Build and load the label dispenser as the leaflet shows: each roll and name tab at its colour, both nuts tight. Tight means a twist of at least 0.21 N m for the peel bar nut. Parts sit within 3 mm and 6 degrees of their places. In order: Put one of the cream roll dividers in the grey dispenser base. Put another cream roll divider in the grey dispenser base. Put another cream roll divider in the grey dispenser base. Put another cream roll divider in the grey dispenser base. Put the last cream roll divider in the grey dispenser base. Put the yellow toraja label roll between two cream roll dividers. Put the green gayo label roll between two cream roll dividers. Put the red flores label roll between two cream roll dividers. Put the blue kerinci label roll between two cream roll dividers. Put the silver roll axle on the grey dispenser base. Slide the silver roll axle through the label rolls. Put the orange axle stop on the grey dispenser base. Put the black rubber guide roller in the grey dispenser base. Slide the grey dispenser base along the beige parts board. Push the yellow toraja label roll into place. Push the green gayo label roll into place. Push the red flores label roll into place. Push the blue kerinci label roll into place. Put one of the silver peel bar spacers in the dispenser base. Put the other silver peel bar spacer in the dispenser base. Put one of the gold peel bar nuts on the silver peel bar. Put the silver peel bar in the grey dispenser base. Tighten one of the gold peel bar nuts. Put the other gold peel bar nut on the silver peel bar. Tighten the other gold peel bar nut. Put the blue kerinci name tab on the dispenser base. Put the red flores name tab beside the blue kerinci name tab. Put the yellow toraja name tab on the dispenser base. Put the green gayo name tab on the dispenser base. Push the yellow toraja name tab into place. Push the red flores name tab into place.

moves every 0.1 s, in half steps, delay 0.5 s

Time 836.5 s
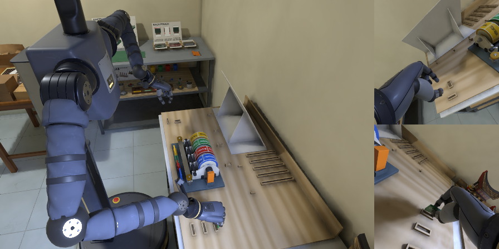C538 R525708370522598504596478517000t515539624i516555625m507545563r490543556l478541551e428636325 L471680529509600502402509482009t515470624i515436626m506456574r490460566l478461560e414586582

Rt502510496
hold
hold
R499492503500502500500
R497484508500504500500
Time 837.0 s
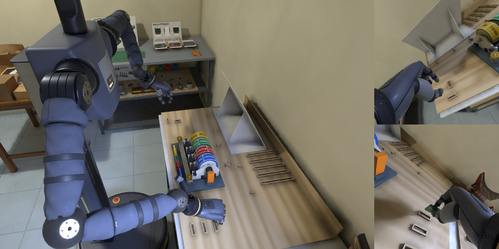C538 R525704369522598504596478517000t515539624i516555625m507545563r490543556l478541551e428634323 L471680529509600502402509482009t515470624i515436626m506456574r490460566l478461560e414586582

R487478516498506501500
R476476525498508501500
R455478544
R437486558498502501500
R430490566e459520517
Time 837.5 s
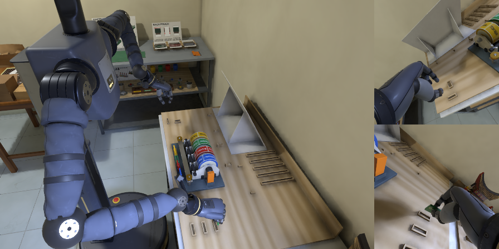C538 R525703370522598504596478516000t515539624i516555625m507545563r490543556l478541551e428634323 L471680529509600502402509482009t515470624i515436626m506456574r490460566l478461560e414586582

R428490568
R428490568
R429492570
R438494575
R449496581e474540552
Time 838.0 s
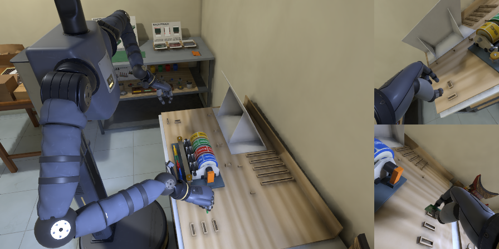C538 R514698380521598501597479513000t515539624i516555625m507545563r490543556l478541551e421637326 L471680529509600502402509482009t515470624i515436626m506456574r490460566l478461560e414586582

R465498588
R478498593
R484498597
R485498601e503544587
R487500605
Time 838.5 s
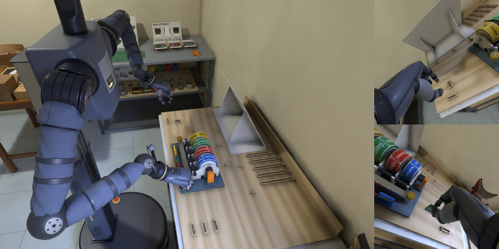C538 R496695400521598501597479512000t515539624i516555625m507545563r490543556l478541551e409644334 L471680529509600502402509482009t515470624i515436626m506456574r490460566l478461560e414586582

R486504607
R483504602
R484500593e502518579
R487506574
R490514556
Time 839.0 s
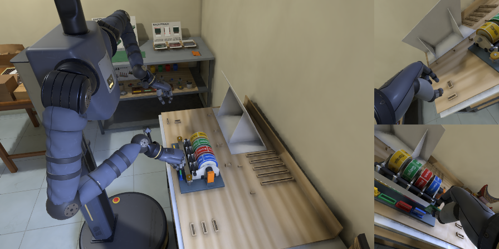C538 R490695425521598501597479512000t515539624i516555625m507545563r490543556l478541551e407657355 L471680529509600502402509482009t515470624i515436626m506456574r490460566l478461560e414586582

R494520533t503510497
R496524517
R499526507
R499524503
R500522500
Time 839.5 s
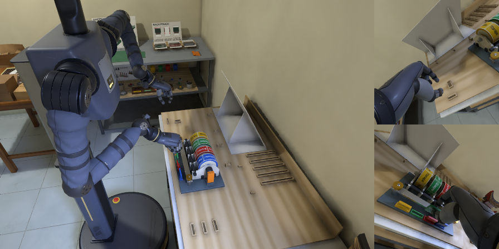C538 R486696450521598501597479513000t515539624i516555625m507545563r490543556l478541551e407663377 L471680529509600502402509482009t515470624i515436626m506456574r490460566l478461560e414586582

R499520498
R499516498
R497510499
hold
R500502500
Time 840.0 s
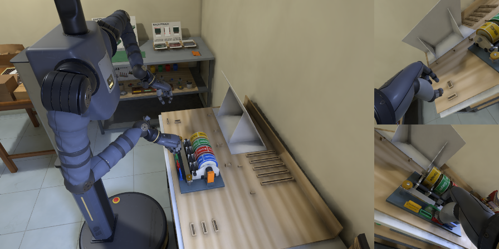C538 R486703453521598501597479513000t516539624i516555625m507545563r490543556l478541551e407663382 L471680529509600502402509482009t515470624i515436626m506456574r490460566l478461560e414586582

hold
hold
hold
R499500498
R499502498e506500493
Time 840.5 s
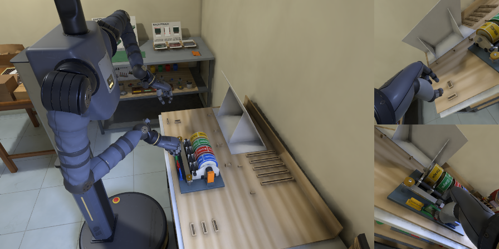C538 R485706453521598501597479513000t516539624i516555625m507545563r490543556l478541551e407663381 L471680529509600502402509482009t515470624i515436626m506456574r490460566l478461560e414586582

R499504498
R502504499500498500500
hold
R500500500499498498500
R498500501
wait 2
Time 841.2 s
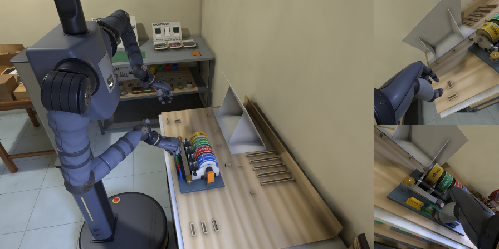C538 R485706453521598501597479513000t516539624i516555625m507545563r490543556l478541551e408663381 L471680529509600502402509482009t515470624i515436626m506456574r490460566l478461560e414586582

hold
hold
R500500500
R500502500
R501502502
R501502502
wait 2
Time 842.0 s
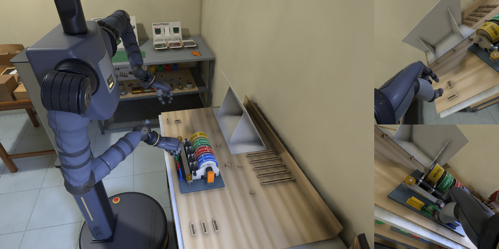C538 R485706453522598501597478514000t516539624i516555625m507545563r490543556l478541551e408663380 L471680529509600502402509482009t515470624i515436626m506456574r490460566l478461560e414586582

hold
hold
R501500497
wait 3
R500502500t501510497
R500504500
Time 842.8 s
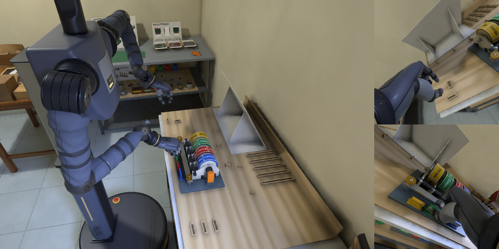C538 R486707453522598501597478514000t516539624i516555625m507545563r490543556l478541551e408663380 L471680529509600502402509482009t515470624i515436626m506456574r490460566l478461560e414586582

R500504500
hold
R500502500
R500504500
R502504499
hold
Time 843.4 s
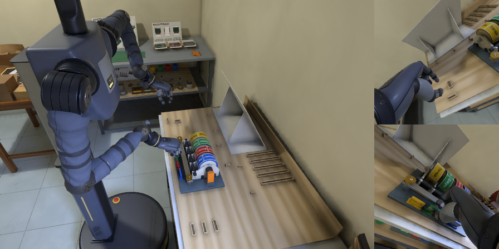C538 R486708453522598501597478514000t515539624i516555625m507545563r490543556l478541551e408663380 L471680529509600502402509482009t515470624i515436626m506456574r490460566l478461560e414586582

R500502500
hold
R500502500
R500502500
R500502500
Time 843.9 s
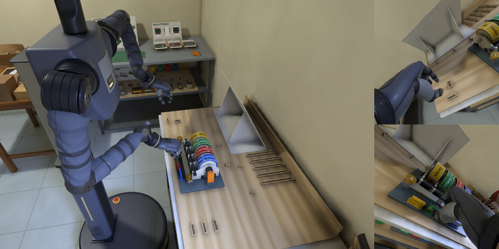C538 R486708453522598501597478514000t515539624i516555625m507545563r490543556l478541551e408663380 L471680529509600502402509482009t515470624i515436626m506456574r490460566l478461560e414586582

R500502500
R500504500
hold
R500502500
R500504500
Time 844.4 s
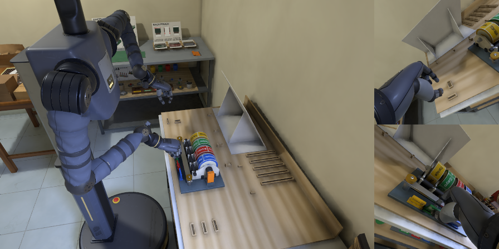C538 R486709453522598501597478514000t515539624i516555625m507545563r490543556l478541551e408663380 L471680529509600502402509482009t515470624i515436626m506456574r490460566l478461560e414586582

hold
R500500500
hold
hold
hold
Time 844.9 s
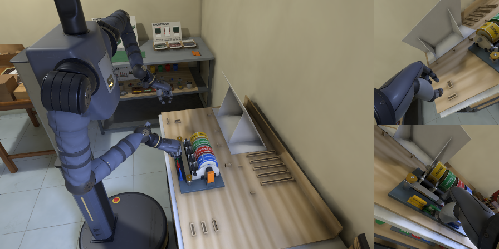C538 R486710453522598501597478514000t515539624i516555625m507545563r490543556l478541551e408663381 L471680529509600502402509482009t515470624i515436626m506456574r490460566l478461560e414586582

hold
hold
R500500500499500503500
R502500499500500504500
R504500500500500506500
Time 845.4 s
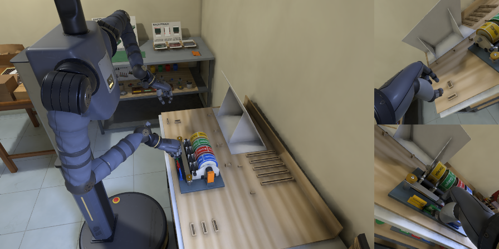C538 R486709453522598501597478514000t515539624i516555625m507545563r490543556l478541551e408663381 L471680529509600502402509482009t515470624i515436626m506456574r490460566l478461560e414586582

R502500499500500504500
R502500499499500503500
hold
hold
hold
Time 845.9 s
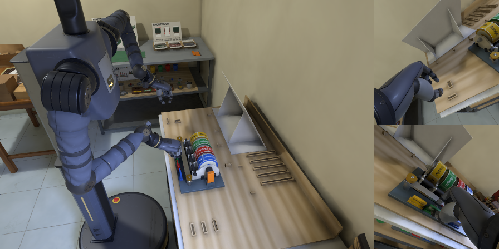C538 R486709453520598501597480514000t515539624i516555625m507545563r490543556l478541551e409663381 L471680529509600502402509482009t515470624i515436626m506456574r490460566l478461560e414586582

Rt501505498i501495498
Rt499500500i500499500
Rt500499500i500502500
Rt500498500i499503500
Rt500496500i499504500 Li500499500
Rt500495500i499505500m500499503r500499502l501499502
